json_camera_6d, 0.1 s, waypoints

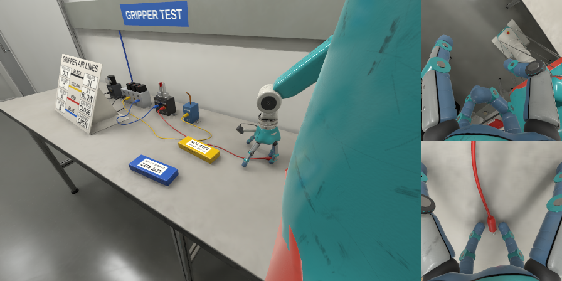R 196 56 612, 13 83 55, 87 -36 35, 106, tips 0 -95 109, 95 0 109, 0 25 127, -25 0 128. L -311 -184 -61, 0 82 58, 54 -49 68, 50, tips 0 32 123, 73 0 123, 0 -32 123, 17 0 79. Base. Head -57 35. Camera 414, 0 -82 -58
{"right": {"position": [0.196, 0.056, 0.612], "rotation": [-0.484, -0.429, 0.763, 0.866, -0.360, 0.347], "gripper": 0.106, "thumb": [0.000, -0.095, 0.109], "index": [0.095, 0.000, 0.109], "middle": [0.000, 0.025, 0.127], "ring": [-0.025, 0.000, 0.128]}, "left": {"position": [-0.311, -0.184, -0.061], "rotation": [-0.840, -0.314, 0.444, 0.543, -0.486, 0.684], "gripper": 0.050, "thumb": [0.000, 0.032, 0.123], "index": [0.073, 0.000, 0.123], "middle": [0.000, -0.032, 0.123], "ring": [0.017, 0.000, 0.079]}, "base": [0.000, 0.000, 0.000], "head": [-0.999, 0.618]}

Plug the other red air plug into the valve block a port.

{"right": {"position": [0.196, 0.055, 0.611], "rotation": [-0.491, -0.424, 0.761, 0.862, -0.364, 0.354], "gripper": 0.099, "thumb": [0.000, -0.095, 0.108], "index": [0.095, 0.000, 0.110], "middle": [0.000, 0.020, 0.126], "ring": [-0.015, 0.000, 0.126]}, "left": {"position": [-0.311, -0.184, -0.060], "rotation": [-0.841, -0.314, 0.441, 0.542, -0.486, 0.686], "gripper": 0.050, "thumb": [0.000, 0.032, 0.123], "index": [0.073, 0.000, 0.123], "middle": [0.000, -0.031, 0.123], "ring": [0.017, 0.000, 0.079]}, "base": [0.000, 0.000, 0.000], "head": [-0.991, 0.618]}
